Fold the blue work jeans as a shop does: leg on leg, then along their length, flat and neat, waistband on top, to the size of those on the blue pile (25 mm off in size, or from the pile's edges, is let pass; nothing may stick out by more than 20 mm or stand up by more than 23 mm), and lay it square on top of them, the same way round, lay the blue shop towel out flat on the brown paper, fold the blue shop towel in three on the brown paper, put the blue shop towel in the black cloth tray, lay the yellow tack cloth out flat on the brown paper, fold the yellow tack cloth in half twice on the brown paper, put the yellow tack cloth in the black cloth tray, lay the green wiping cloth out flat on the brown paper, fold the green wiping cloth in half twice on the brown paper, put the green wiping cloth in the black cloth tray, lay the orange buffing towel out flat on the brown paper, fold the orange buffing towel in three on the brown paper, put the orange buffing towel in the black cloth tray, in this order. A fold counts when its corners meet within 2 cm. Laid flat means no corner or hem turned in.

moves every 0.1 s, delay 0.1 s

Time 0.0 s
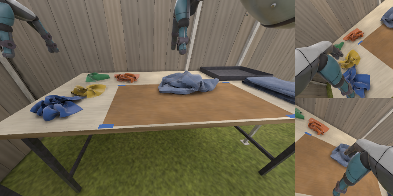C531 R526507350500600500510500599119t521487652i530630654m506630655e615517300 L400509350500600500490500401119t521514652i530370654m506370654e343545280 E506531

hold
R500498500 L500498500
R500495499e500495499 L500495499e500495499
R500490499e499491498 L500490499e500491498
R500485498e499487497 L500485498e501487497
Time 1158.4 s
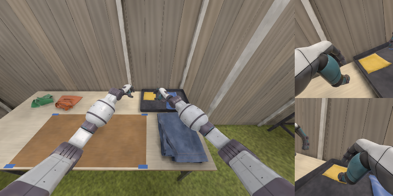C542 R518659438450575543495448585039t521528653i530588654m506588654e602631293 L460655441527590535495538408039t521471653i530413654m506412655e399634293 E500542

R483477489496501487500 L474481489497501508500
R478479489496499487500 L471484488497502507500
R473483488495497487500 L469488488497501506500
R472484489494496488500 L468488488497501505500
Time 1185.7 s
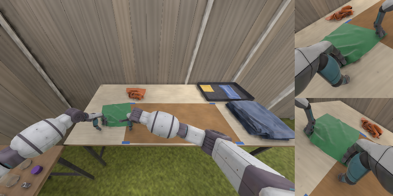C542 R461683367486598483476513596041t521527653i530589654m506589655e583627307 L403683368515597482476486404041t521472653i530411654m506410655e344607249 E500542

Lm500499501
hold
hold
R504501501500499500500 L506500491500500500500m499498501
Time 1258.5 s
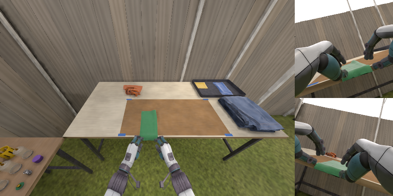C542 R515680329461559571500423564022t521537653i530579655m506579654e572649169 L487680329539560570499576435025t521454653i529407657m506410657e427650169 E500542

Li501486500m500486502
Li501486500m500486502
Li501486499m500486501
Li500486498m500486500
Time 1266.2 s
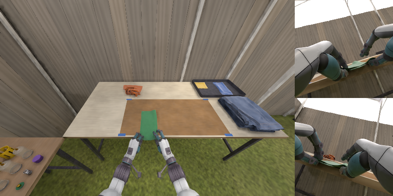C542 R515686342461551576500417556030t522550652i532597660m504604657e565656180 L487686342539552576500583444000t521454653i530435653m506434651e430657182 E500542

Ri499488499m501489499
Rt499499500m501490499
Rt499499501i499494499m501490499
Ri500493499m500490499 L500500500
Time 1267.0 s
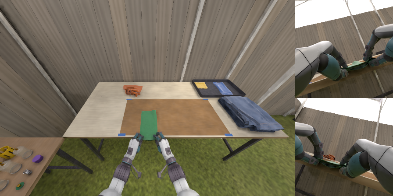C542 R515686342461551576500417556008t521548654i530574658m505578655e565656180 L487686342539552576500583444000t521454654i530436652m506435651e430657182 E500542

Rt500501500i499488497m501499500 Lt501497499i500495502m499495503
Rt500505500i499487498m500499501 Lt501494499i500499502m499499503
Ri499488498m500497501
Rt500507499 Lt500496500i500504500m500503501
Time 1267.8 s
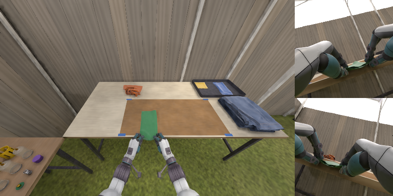C542 R515686342461551576500417556000t521547655i530566656m506568655e565656180 L487686342539552576500583444000t521452655i530434656m505434655e430657182 E500542

Rt501509497i500492497m500497498 Lt502480493i499512495m501506496
R500500501t502519494i499486495m500495497 L500500500t503470489i499517493m501509495
R499494502t503529489i499480492m501492495 L501493502499500500500t504468488i499520491m501510495
R499486503499500500500t504531487i498478491m501490495 L501486503
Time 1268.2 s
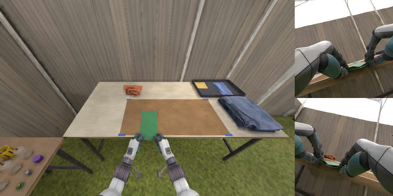C542 R515686342461551576500417556000t520548654i531565656m505567655e565656180 L487685342539552576499583444000t521450654i532434656m506435655e430657182 E500542

R500482504498500500500m501492496 L500482504498500500500i495519492
R500482505497500500500t504529488i494482492 L500483504497500499500i492516493
R500483505497500500500 L500482505497500499500
R500501500500500500500i497480491 L500500500500500500500i498520492
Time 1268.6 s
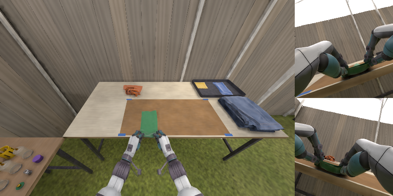C542 R514678344461554575500419559000t518550654i530564655m506566654e569656181 L488680344539554575500581442000t520447653i530434656m506436655e429657183 E500542

Li499521491
L498500500
Li493517492
Li490513494
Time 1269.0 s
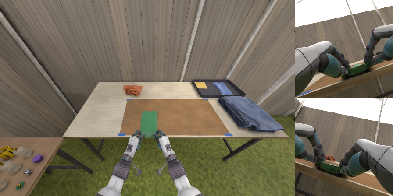C542 R514679343461553575500419558000t518550654i532563655m506566654e569656181 L488679343539554575500581442000t521448654i538439654m506435655e429657183 E500542

Li491515493
Lt505474489i496518492
hold
hold
hold
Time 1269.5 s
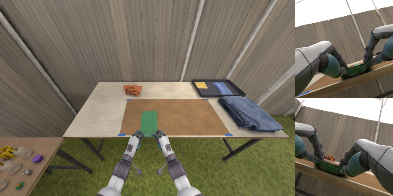C542 R514679343461553575500419558000t519550654i532563655m506566654e569656181 L488679343539554575500581442000t519447653i528435655m506435655e429657182 E500542

hold
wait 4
R501495502499500500500t505526490i496482493 L499495502499500500500t505476490i501518492m501509496
R501489504498500500500t505523492i496485494m500494497 L499489504498500500500t505479492i501516494m500508497
R501486506497500500500t505520493i498486495 L499486506497500500500t505481493i500515494m500507497
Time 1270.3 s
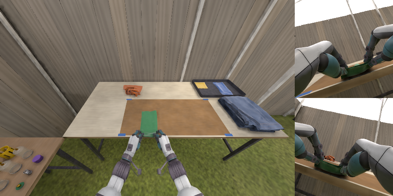C542 R514678344461554574500419559000t517550653i529563655m506566654e569656182 L488678344539554574500581441000t519448653i530434656m506435655e429657183 E500542

R501486506497500500500t506519494i501486495m500495498 L500487506497500500500t504483494i498514495
R500486505498500500500t506518494i500487495 L500486506498500500500t504484494i498513495m501506497
R500486505498500499500t505517495i499489496m501496498 L500486505497500500500t504485495i499513495
R500487505497500499500 L500486505497500500500t504486495
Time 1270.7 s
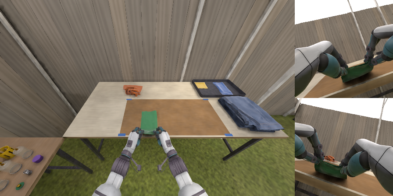C542 R514672346461557572500422562000t518549654i530563655m505566654e574656184 L488672346539557572500578438000t519448653i530434656m505436655e427657185 E500542

R500487505t505516495 L501488505498500500500i500512496m501505498
R501492503499500500500i498490496 L499493502
Rm500496498 Lt503486496i499511496
Rt504515495 Lt503486496
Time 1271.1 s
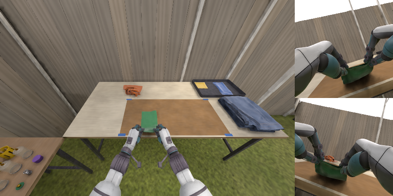C542 R514668348461559571500423564000t518549654i531563655m506566654e578656187 L488668348539559570500577436000t520449654i531435656m506436655e426658187 E500542

hold
R500500500
R500499501 L500498501
R500489504499500500500 L501489505499500500500
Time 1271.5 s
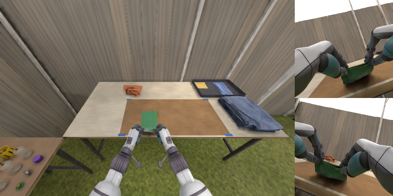C542 R514668348461559571500423564000t517548654i530562655m506566654e578656187 L488668348539559571500577436000t519448654i530434656m506435655e426658187 E500542

R500477507497500500500 L500477508497500500500
R500472509497500500500 L500472510497500500500t503487496
R501473510497500500500 L500473510497500500500
R500473510498500500500 L500473510498500500500
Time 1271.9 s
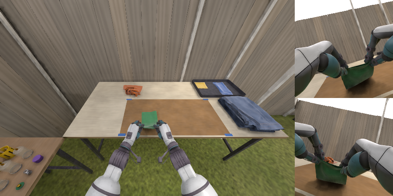C542 R514658351461562569500426567000t517548654i530562655m506566654e582657192 L488659351539562568500574433000t519448654i530434656m506435655e424659191 E500542

R500472509498500500500 L500472509498500500500
R500473509497500500500 L500473509497500500500
R501472509 L500472509
R500472508498500500500e512500524 L500472509498500500500
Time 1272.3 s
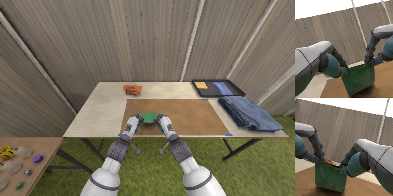C542 R514647355461564566500428570000t517548654i530562655m506566654e588657202 L488647355539564566500572430000t519448654i530434656m506435655e423661199 E500542

R500473508498500500500 L500472508498500500500
R500472508498500500500 L499472508498500500500
R500472508498500500500 L499473508498500500500
R500472508498500500500 L500472508498500500500
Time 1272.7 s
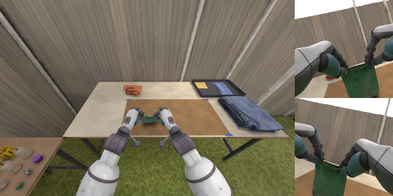C542 R514634358461566564500430572000t517548654i530562655m506566654e593658212 L488634359539566564500570428000t519448654i530434656m506435655e423662208 E500542

R500472508498500500500 L500472507498500500500
R501473507e507498528 L500472506
R500472506499500500500 L500473506499500500500e497501528
R500472506499500500500 L500472506
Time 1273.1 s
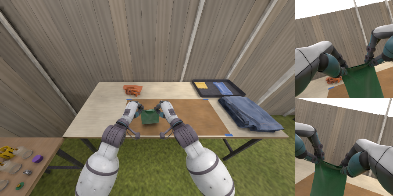C542 R514622361461568563500432574000t517548654i530562655m506566654e595657224 L488622362539568562500568426000t519448654i530434656m506435655e424664219 E500542

R499473505499500500500 L499473506499500500500
R499484503 L499484504
L500494501
hold
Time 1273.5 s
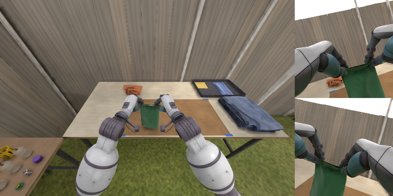C542 R514614363461569562500433575000t517548654i530562655m506566654e596657234 L488614363539568562500567426000t519448654i530434656m506435655e423664229 E500542

hold
hold
hold
L500501501
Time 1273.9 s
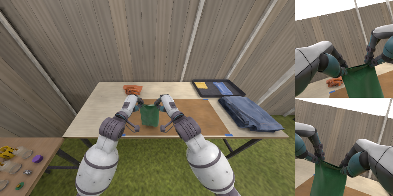C542 R514613363461568562500433574000t517548654i530562655m506566654e596657234 L488613363539568562500567426000t519448654i530434656m506435655e423664230 E500542

L500501501
hold
hold
hold
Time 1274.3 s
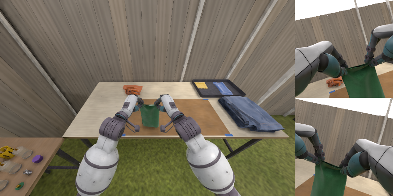C542 R514614363461568562500433574000t517548654i530562655m506566654e596657234 L488614364539568562500567426000t519448654i530434656m506435655e423664230 E500542

hold
hold
hold
hold
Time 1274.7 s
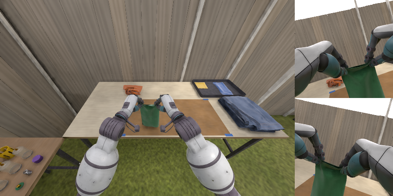C542 R514614363461568562500433574000t517548654i530562655m506566654e596657234 L488614364539568562500567426000t519448654i530434656m506435655e423664230 E500542

hold
hold
hold
hold
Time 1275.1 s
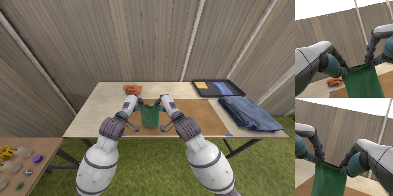C542 R514614363461568562500433574000t517548654i530562655m506566654e596657234 L488614364539568562500567426000t519448654i530434656m506435655e423664230 E500542

hold
hold
hold
hold
R501506508 L500506508
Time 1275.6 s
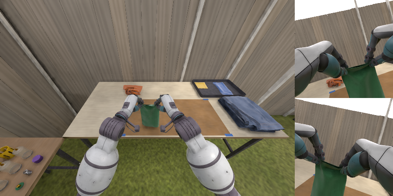C542 R514614363461568562500433574000t517548654i530562655m506566654e596657234 L488614364539568562500567426000t519448654i530434656m506435655e423664230 E500542

R501512516 L500512516
R500514521 L500514520
R500513521 L500513520
R500512520 L500512520
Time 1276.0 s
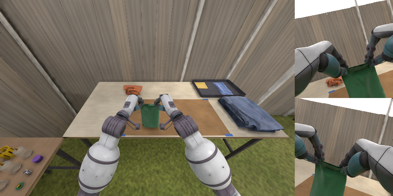C542 R514618369461569562500433574000t517548654i530562655m506566654e595657236 L488618369539568562500567426000t519448654i530434656m506435655e423664232 E500542

R500512519 L500511519
R500511520 L500511520
R500512520 L499511520
R500512520 L499512520
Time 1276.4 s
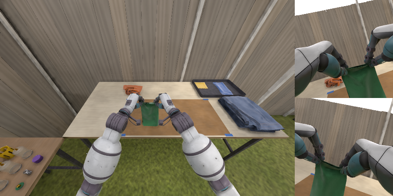C542 R514623378461569562500433574000t517548654i530562655m506566654e594657241 L488623378539568562500567426000t519448654i530434656m506435655e423663237 E500542

R500512520 L499512520499500500500
R501512520499500500500e501497512 L500513520
R501513520 L500513519
R501513519 L500513519
